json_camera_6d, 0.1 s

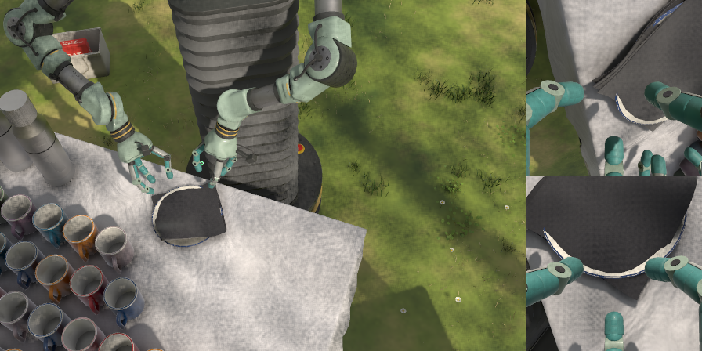R -291 14 1462, 45 78 43, -88 46 9, 59, tips 0 -38 147, 32 19 147, -32 18 147. L -143 -4 1473, -31 71 63, 10 68 -72, 58, tips 0 37 147, 32 -19 147, -32 -19 147. Camera 1278, -5 -56 -83
{"right": {"position": [-0.291, 0.014, 1.462], "rotation": [0.129, 0.425, -0.896, -0.883, 0.460, 0.091], "gripper": 0.059, "thumb": [0.000, -0.038, 0.147], "index": [0.032, 0.019, 0.147], "middle": [-0.032, 0.018, 0.147]}, "left": {"position": [-0.143, -0.004, 1.473], "rotation": [0.947, 0.156, 0.281, 0.102, 0.684, -0.723], "gripper": 0.058, "thumb": [0.000, 0.037, 0.147], "index": [0.032, -0.019, 0.147], "middle": [-0.032, -0.019, 0.147]}}

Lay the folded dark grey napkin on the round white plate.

{"right": {"position": [-0.300, -0.001, 1.433], "rotation": [0.134, 0.434, -0.891, -0.886, 0.455, 0.088], "gripper": 0.081, "thumb": [0.000, -0.051, 0.147], "index": [0.044, 0.025, 0.147], "middle": [-0.044, 0.025, 0.147]}, "left": {"position": [-0.105, -0.013, 1.459], "rotation": [0.923, 0.285, 0.260, -0.005, 0.681, -0.732], "gripper": 0.080, "thumb": [0.000, 0.050, 0.147], "index": [0.044, -0.025, 0.147], "middle": [-0.044, -0.025, 0.147]}}
